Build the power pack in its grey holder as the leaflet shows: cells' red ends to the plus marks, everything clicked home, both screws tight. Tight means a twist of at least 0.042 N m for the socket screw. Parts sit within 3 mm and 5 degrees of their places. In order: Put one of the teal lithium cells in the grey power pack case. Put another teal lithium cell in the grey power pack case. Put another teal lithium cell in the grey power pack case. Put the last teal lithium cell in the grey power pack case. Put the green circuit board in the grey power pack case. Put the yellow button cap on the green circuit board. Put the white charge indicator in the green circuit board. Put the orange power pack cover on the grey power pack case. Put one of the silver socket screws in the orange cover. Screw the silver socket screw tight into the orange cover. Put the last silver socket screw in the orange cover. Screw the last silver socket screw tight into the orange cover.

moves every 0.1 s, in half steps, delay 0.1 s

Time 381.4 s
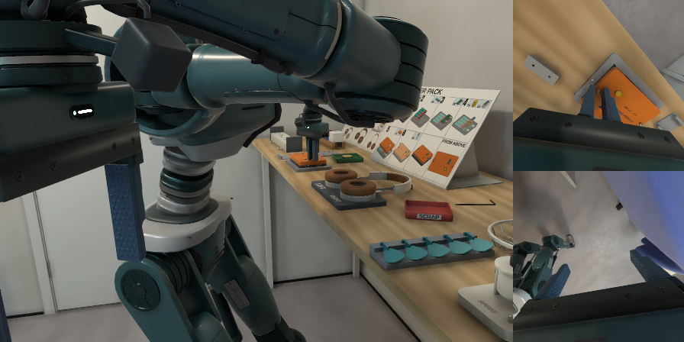C514 R471533307498600499474499403110e529501350 L545577594501600500436500577013e486477581

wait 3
L500500500500486500500
L500500500500440500500
L498500499500398500500
L498500499500378500500
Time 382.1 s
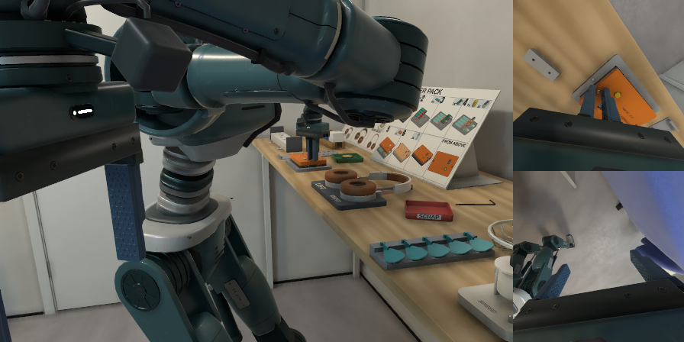C514 R471533307498600499474499403110e529501350 L545577594501600501424500565013e487476581

L500500500500376500500
L500500500500374500500
L498500499500374500500
L500500500500374500500
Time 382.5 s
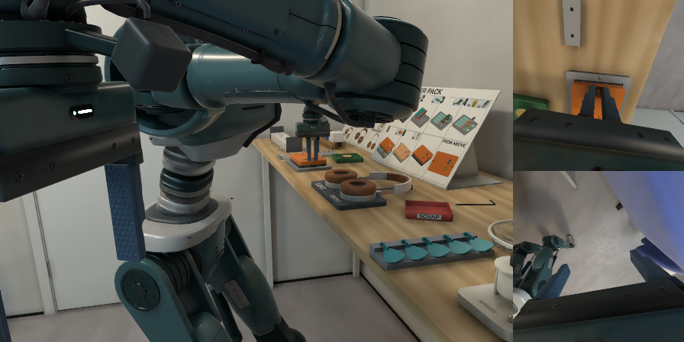C514 R471533307498600499474499403110e529501350 L545577595500600501401500483013e489474580

L500500500500376500500
L500500500500376500500
L500500500500374500500
L500500500500374500500
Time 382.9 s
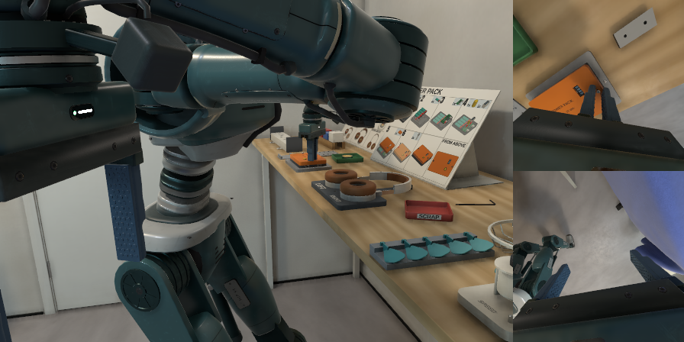C514 R471533307498600499474499403110e529501350 L544577595499600501452500413013e492471579

L500500500500374500500
L500500500500376500500
L500500500500390500500
L500500500500434500500
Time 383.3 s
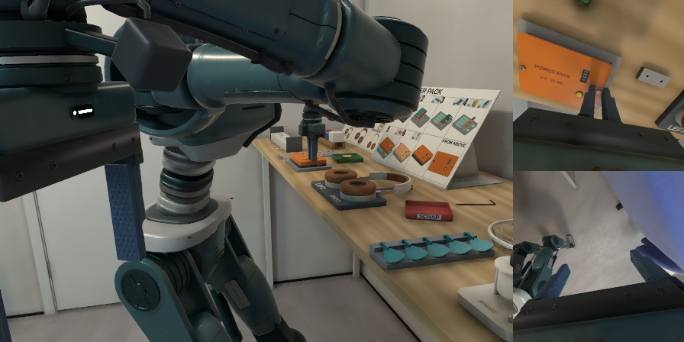C514 R471533307498600499474499403110e529501350 L544577595499600500539500408013e496467578

hold
hold
hold
hold
L500500500500500500496
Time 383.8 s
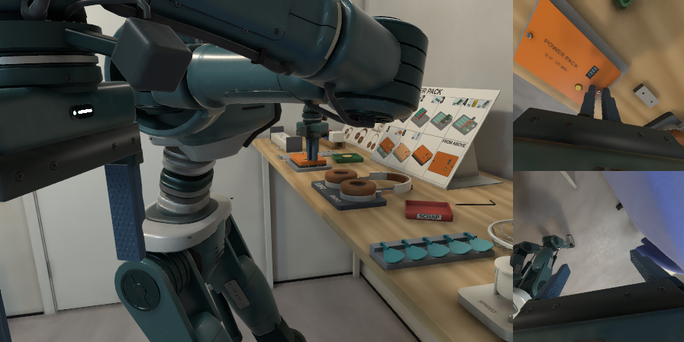C514 R471533307498600499474499403110e529501350 L543577595499600500564500423013e498466578

hold
L500500500500500500496
L500500500500500500497
hold
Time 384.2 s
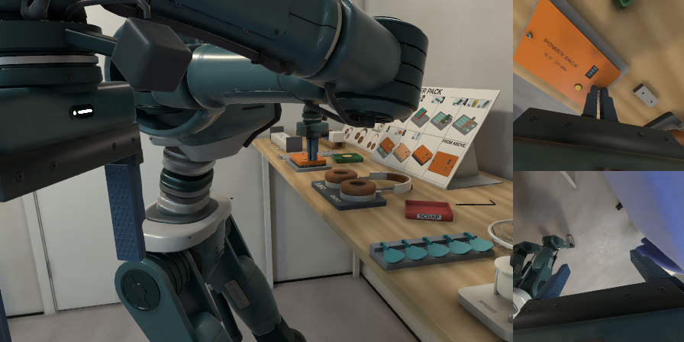C514 R471533307498600499474499403110e529501350 L543577595499600500564500423006e498466578

hold
L500500500500500500504
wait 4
L500500500500510500500
L500500500500540500500
L500500500500568500500
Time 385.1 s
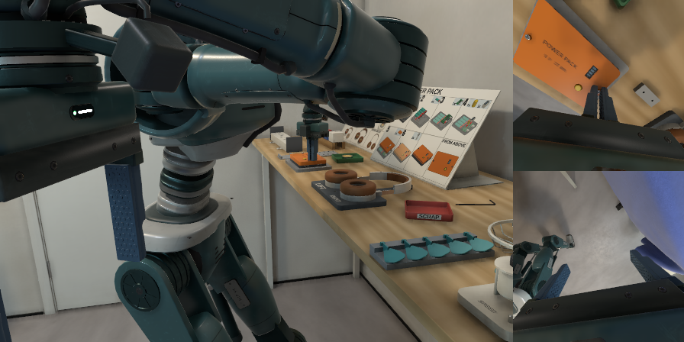C514 R471533307498600499474499403110e529501350 L543577595499600500559500420006e498466578

L500500500500582500500
L500500500500584500500
L500500500500582500500
L500500500500582500500
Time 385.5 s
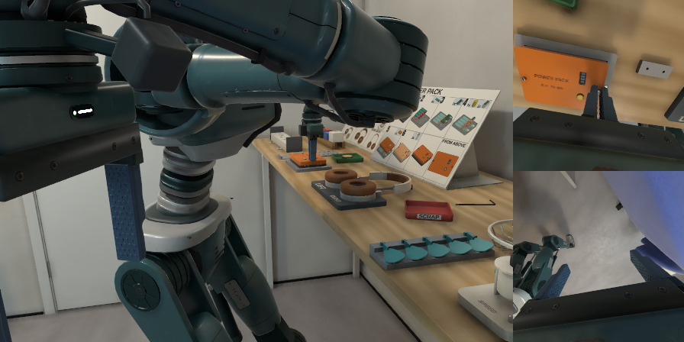C514 R471533307498600499474499403110e529501350 L544577595499600500506500400006e495469579

L500500500500584500500
L500500500500584500500
L500500500500582500500
L500500500500582500500
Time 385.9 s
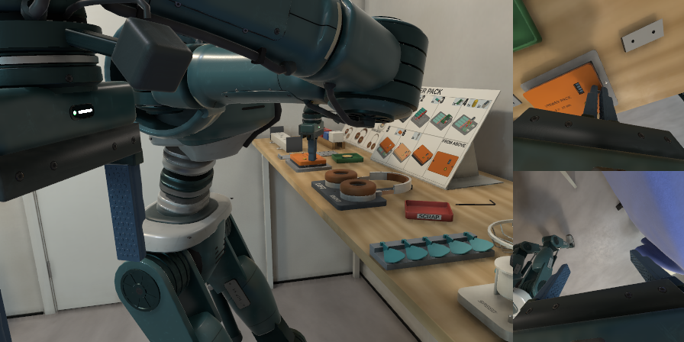C514 R471533307498600499474499403110e529501350 L544577595499600501449500414006e492471579

L500500500500584500500
L500500500500584500500
L500500500500584500500
L500500500500582500500
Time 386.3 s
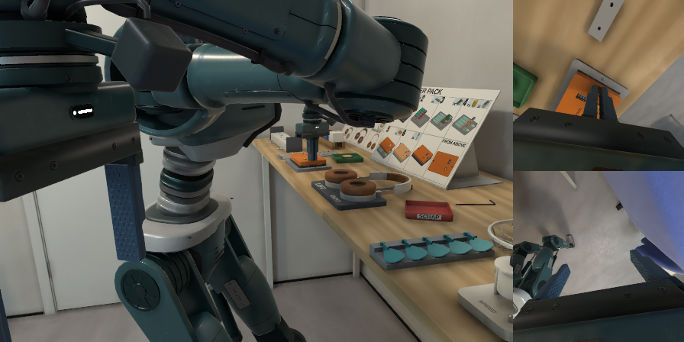C514 R471533307498600499474499403110e529501350 L545577595500600501409500458006e490473580

L500500500500584500500
L500500500500582500500
L500500500500582500500
L500500500500584500500
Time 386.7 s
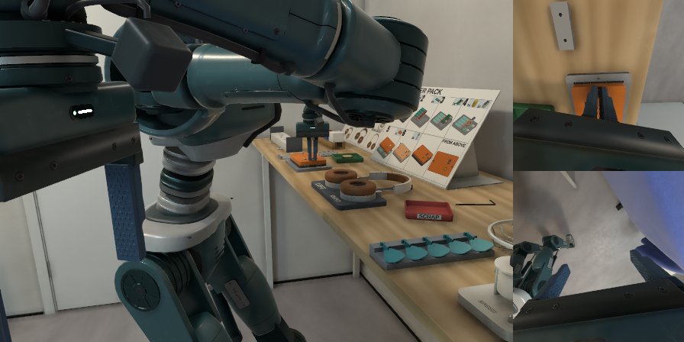C514 R471533307498600499474499403110e529501350 L545577595500600501401500516006e488475580

L500500500500584500500
L500500500500582500500
L500500500500574500500
L500500500500544500500
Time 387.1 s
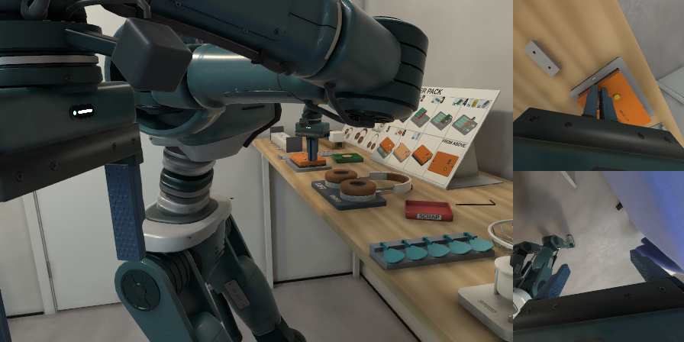C514 R471533307498600499474499403110e529501350 L545577594501600501423500563006e487476581

hold
hold
L500500500500500500514
L500500500500500500507
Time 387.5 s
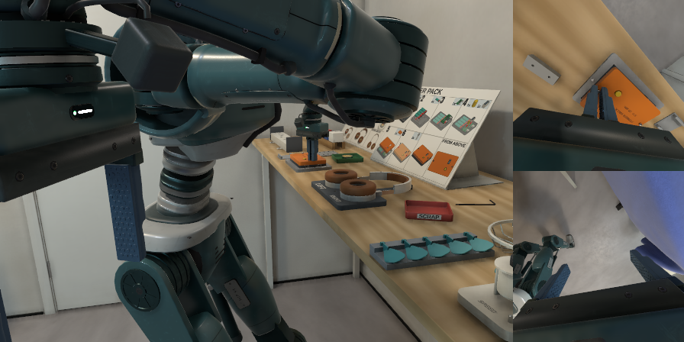C514 R471533307498600499474499403110e529501350 L545577594501600500436500577006e486477581

hold
hold
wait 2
L500500500500486500500
L500500500500440500500
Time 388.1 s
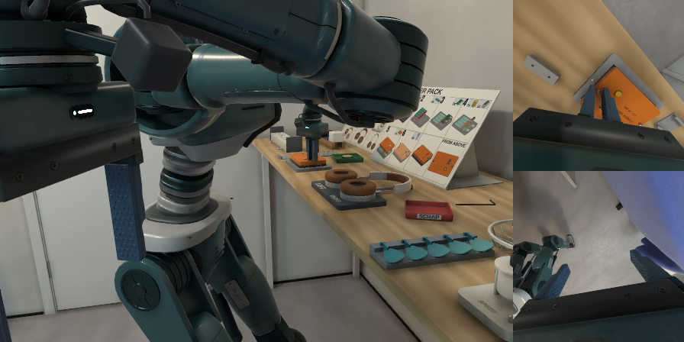C514 R471533307498600499474499403110e529501350 L545577594501600500436500577013e486477581

L500500500500398500500
L500500500500378500500
L500500500500374500500
L500500500500374500500
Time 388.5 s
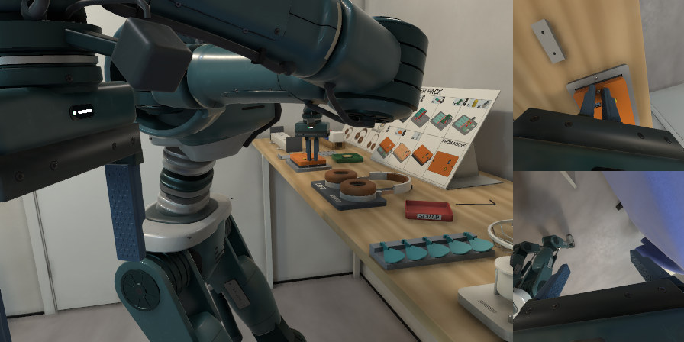C514 R471533307498600499474499403110e529501350 L545577594501600501408500538013e488475580

L500500500500376500500
L500500500500376500500
L499500497500374500500
L499500497500374500500
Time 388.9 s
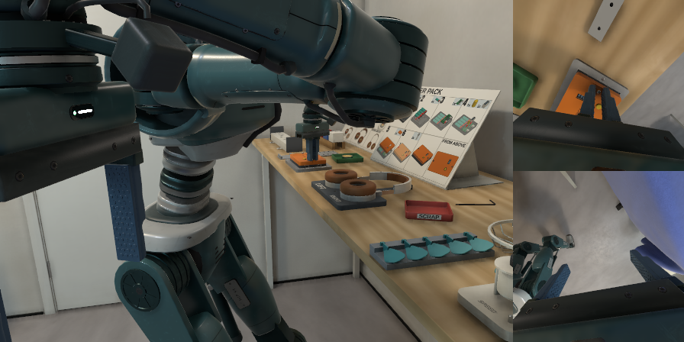C514 R471533307498600499474499403110e529501350 L545577595500600501418500442013e491472580

L500500500500376500500
L502500501500374500500
L500500500500374500500
L500500500500376500500
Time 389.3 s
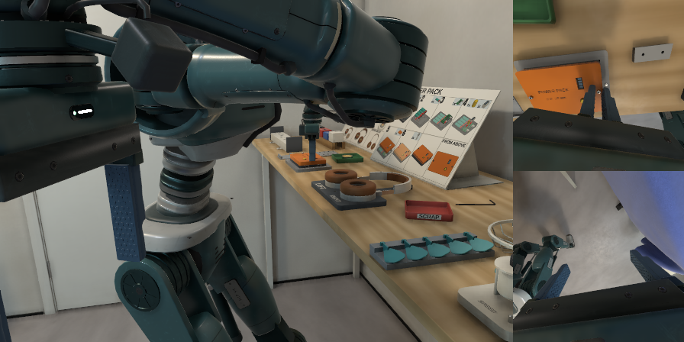C514 R471533307498600499474499403110e529501350 L544577595499600501495500400013e495469579

L500500500500390500500
L500500500500434500500
L500500500500476500500
hold
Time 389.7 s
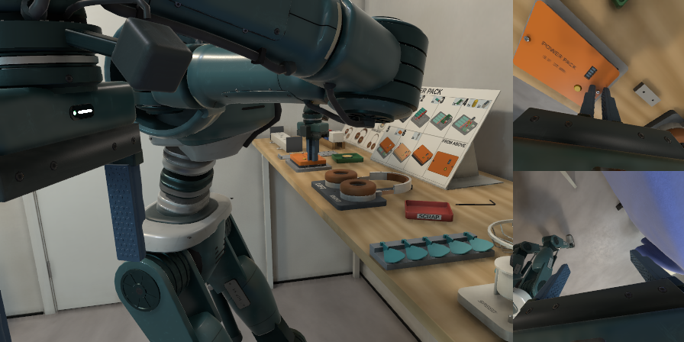C514 R471533307498600499474499403110e529501350 L543577595499600500562501422013e498466578

hold
hold
L497500501500502500496
hold
L500500500500500500497
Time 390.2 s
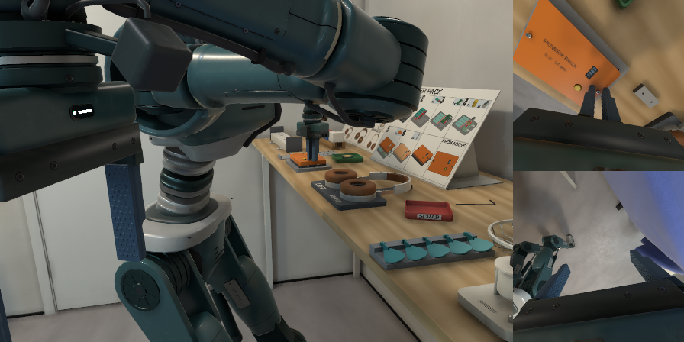C514 R471533307498600499474499403110e529501350 L543577595499600500564501423013e498466578

L500500500500500500497
hold
hold
hold
L500500500500500500504
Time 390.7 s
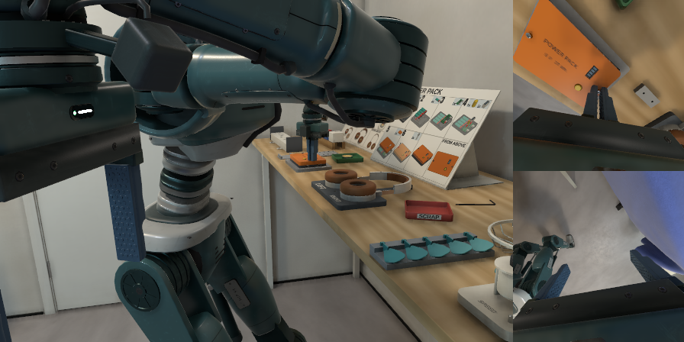C514 R471533307498600499474499403110e529501350 L543577595499600500563501423006e498466578

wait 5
L500500500500510500500
L500500500500540500500
L500500500500568500500
L502500501500580500500
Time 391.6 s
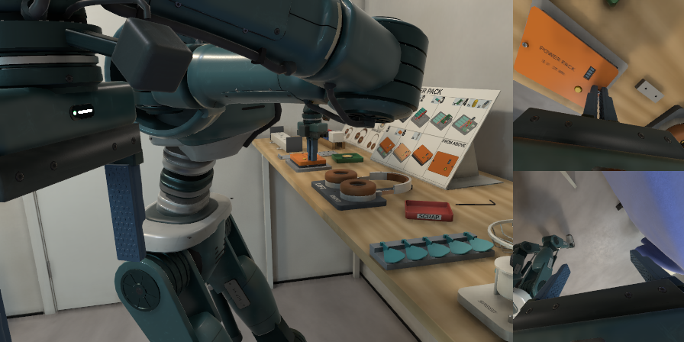C514 R471533307498600499474499403110e529501350 L543577595499600500548501412006e497467578

L502500501500582500500
L500500500500584500500
L500500500499584502500
L500500500499584502500
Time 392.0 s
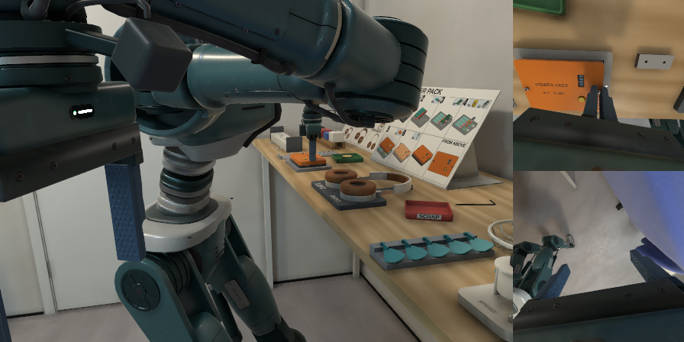C514 R471533307498600499474499403110e529501350 L544577595499600501491501400006e494469579

L500500500500582500500
L500500500500480500500
hold
hold
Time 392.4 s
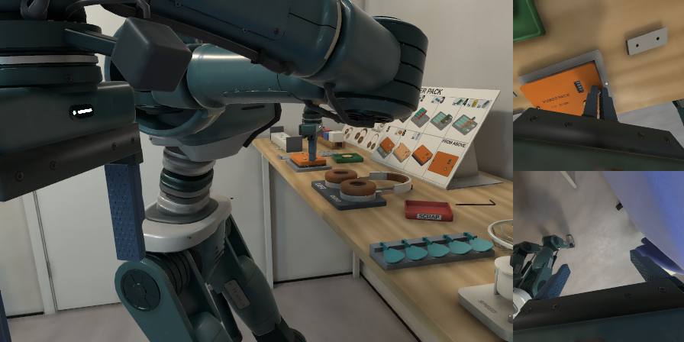C514 R471533307498600499474499403110e529501350 L544577595499600501475500403006e493471579

hold
hold
L500500500500500500514
L500500500500500500507
hold
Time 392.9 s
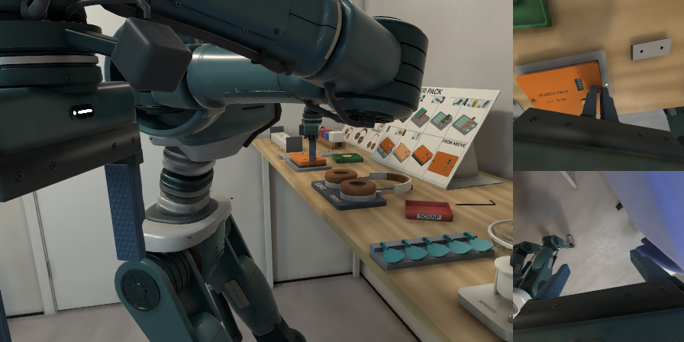C514 R471533307498600499474499403110e529501350 L544577595498600501478500403012e494470579

hold
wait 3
L500500500500486500500
L500500500500444500500
L501500498500406500500
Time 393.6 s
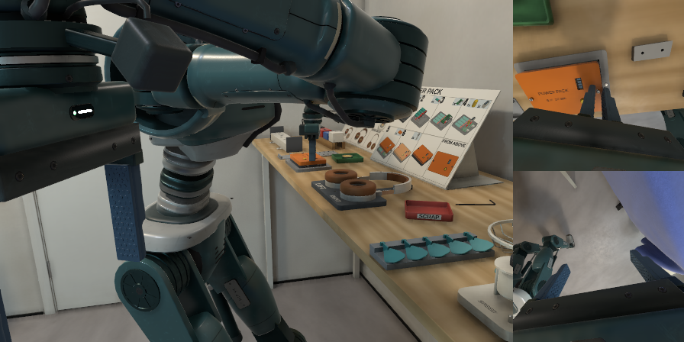C514 R471533307498600499474499403110e529501350 L544577595498600501485500401013e494470579

L501500498500386500500
L501500498500384500500
L500500500500396500500
L500500500500438500500
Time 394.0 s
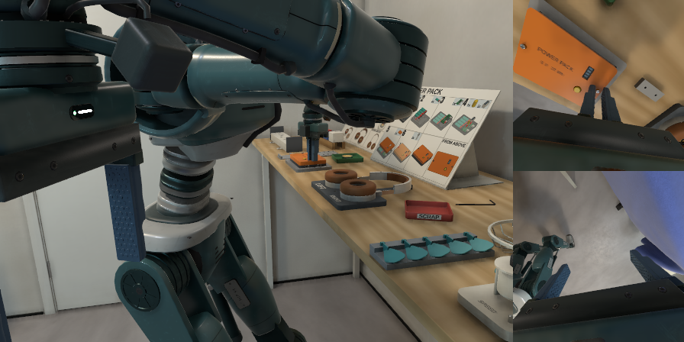C514 R471533307498600499474499403110e529501350 L543577595498600499560501420013e497467578

hold
hold
L498500499
hold
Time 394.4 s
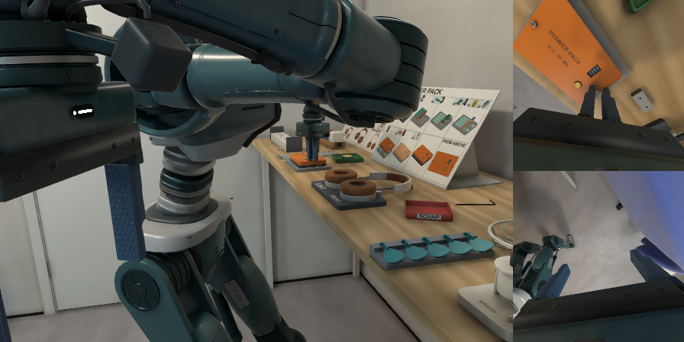C514 R471533307498600499474499403110e529501350 L543577595499600499573500432013e498466578

hold
hold
L500500500500500500496
hold
L500500500500500500497
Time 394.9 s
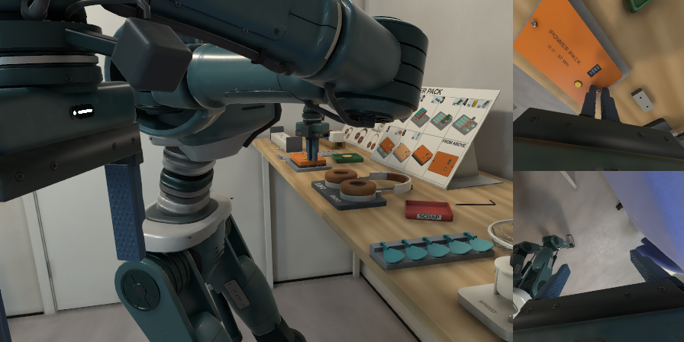C514 R471533307498600499474499403110e529501350 L543577595499600499573500432007e498466578

L500500500500500500497
hold
hold
hold
L500500500500500500504
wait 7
L500500500500504500500
L500500500500512500500
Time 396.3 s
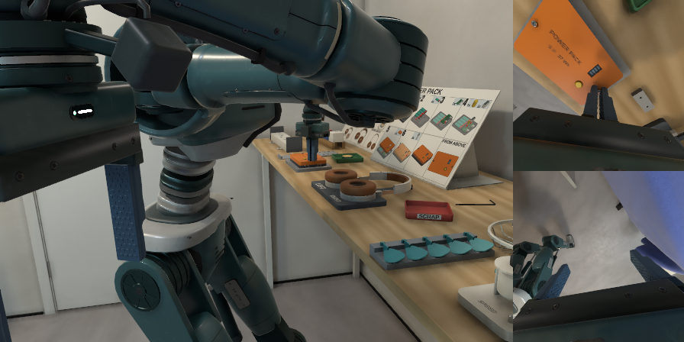C514 R471533307498600499474499403110e529501350 L543577595499600499573500432006e498466578

L500500500500518500500
L500500500500522500500
L500500500500522500500
L500500500500522500500
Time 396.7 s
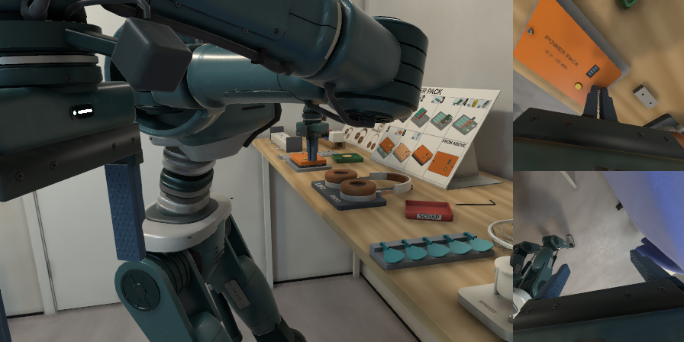C514 R471533307498600499474499403110e529501350 L543577595499600499567500426006e498467578

L500500500500522500500
L502500501500522500500
L502500501500522500500
L502500501500522500500
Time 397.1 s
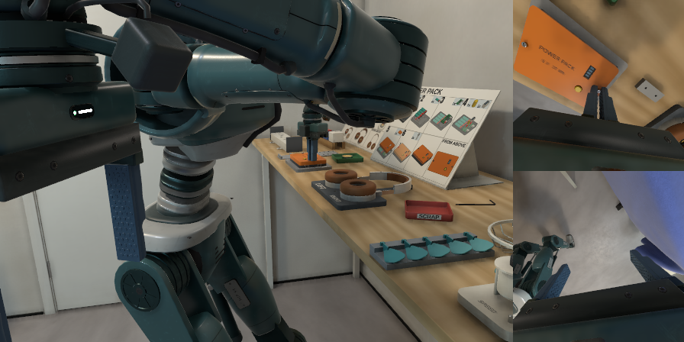C514 R471533307498600499474499403110e529501350 L543577595498600500552501415006e497467578

L500500500500524500500
L500500500500524500500
L500500500500522500500
L500500500500522500500
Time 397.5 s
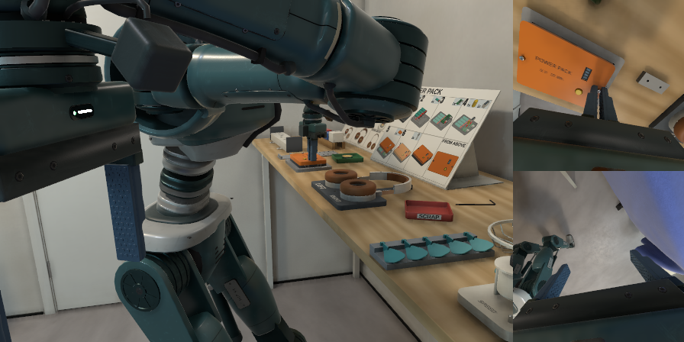C514 R471533307498600499474499403110e529501350 L543577595498600500539501408006e496468578

L500500500500522500500
L500500500500522500500
L500500500500522500500
L500500500500522500500
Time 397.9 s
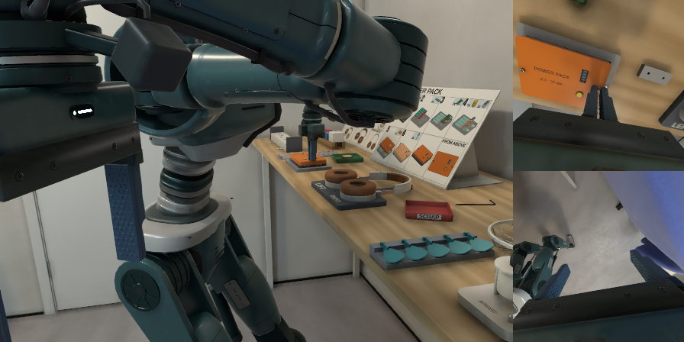C514 R471533307498600499474499403110e529501350 L543577595498600500522501402006e495469579

L502500501500522500500
L502500501500522500500
L500500500500524500500
L500500500500524500500
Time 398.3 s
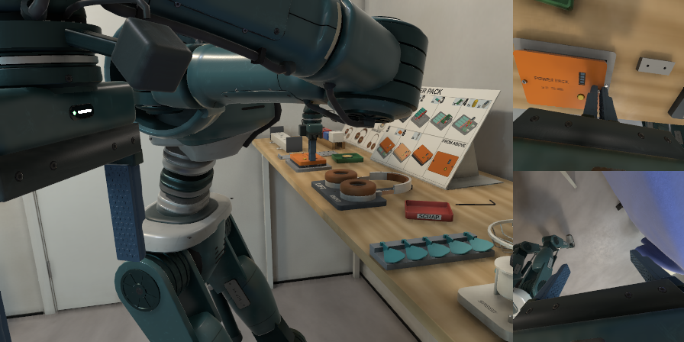C514 R471533307498600499474499403110e529501350 L544577595498600501506501400006e494469579

L500500500500522500500
L500500500500522500500
L500500500500520500500
hold
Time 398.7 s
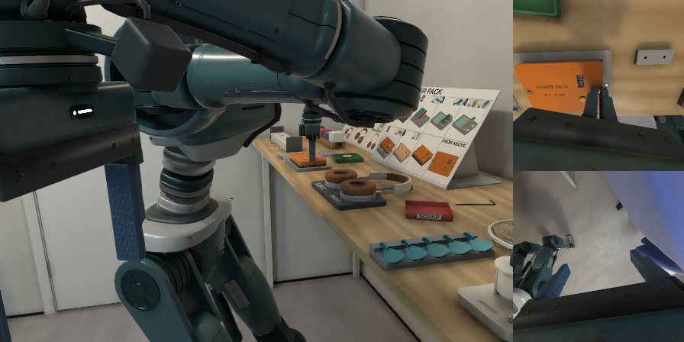C514 R471533307498600499474499403110e529501350 L544577595499600501489501401006e494470579

hold
L500500500500502500500
L500500500500522500500
L502500501500552500500
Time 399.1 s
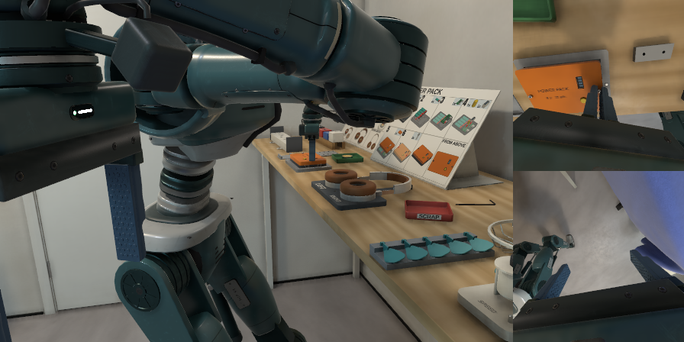C514 R471533307498600499474499403110e529501350 L544577595499600501484501401006e493470579

L502500501499570502500
L502500501499578502500
L502500501500578500500
L500500500500496500500
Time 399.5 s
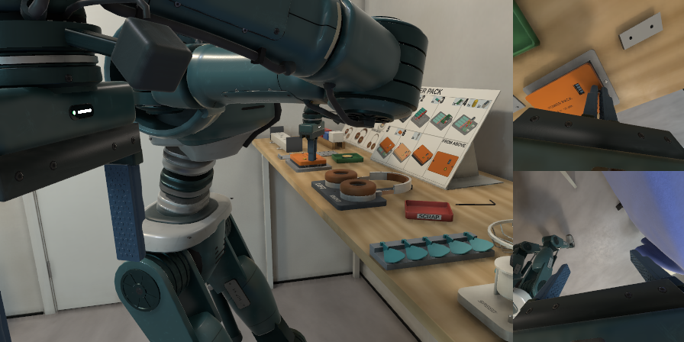C514 R471533307498600499474499403110e529501350 L544577596498600501443500418006e492472580

hold
hold
hold
hold
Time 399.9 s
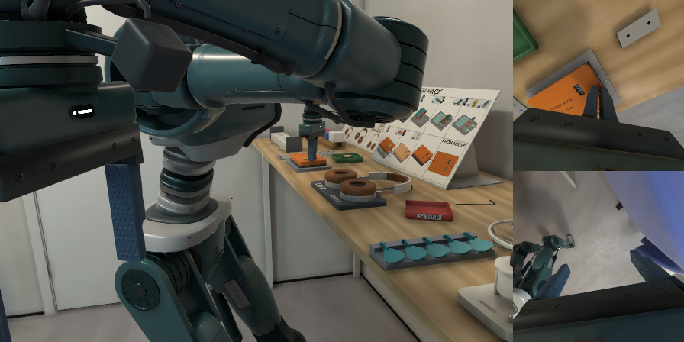C514 R471533307498600499474499403110e529501350 L544577596498600502445500417006e492472580

L500500500500500500514
L500500500500500500507
hold
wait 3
L500500500499500497500
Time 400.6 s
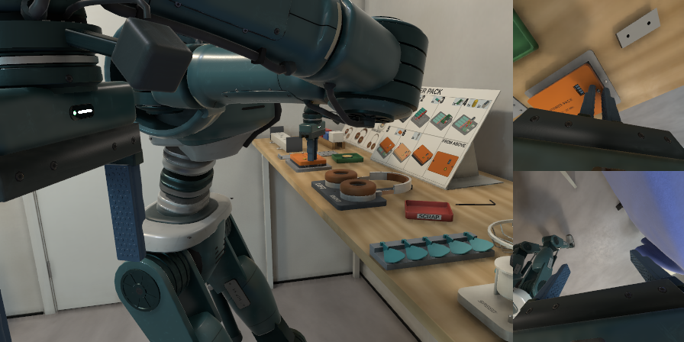C514 R471533307498600499474499403110e529501350 L544577596498600501445500417013e492472580

hold
L500500500499500497500
hold
hold
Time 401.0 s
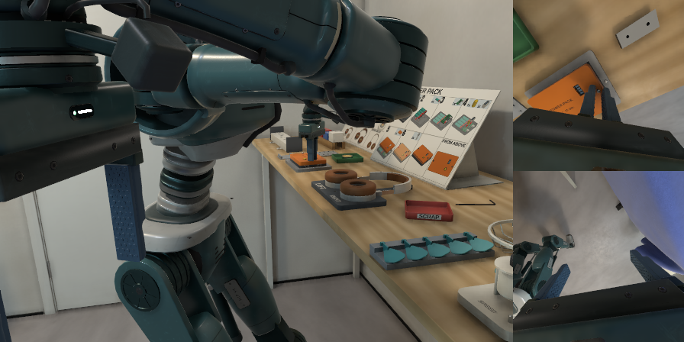C514 R471533307498600499474499403110e529501350 L544577596500600501445501417013e491472580

L500500500500492500500
L501500498500454500500
L503500499500412500500
L502500501500388500500
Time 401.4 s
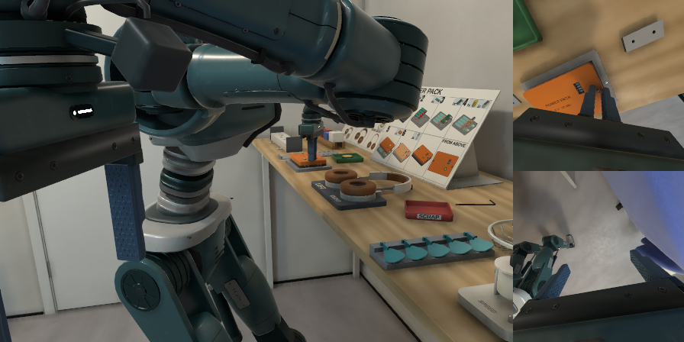C514 R471533307498600499474499403110e529501350 L544577595500600501464501407013e492471579

L502500501500382500500
L500500500500390500500
L500500500500430500500
L500500500500472500500
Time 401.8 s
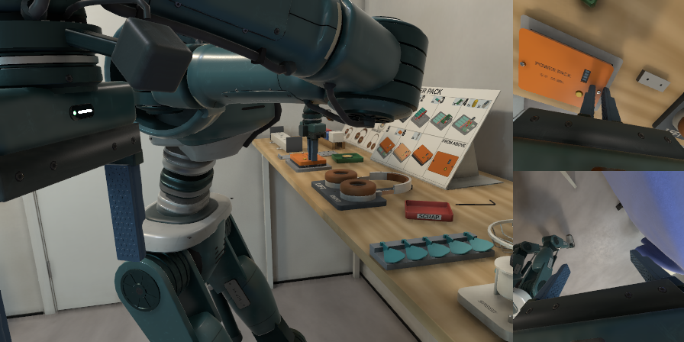C514 R471533307498600499474499403110e529501350 L544577595499600501540501408013e496468578

L500500500
hold
hold
L500500500500502500496
hold
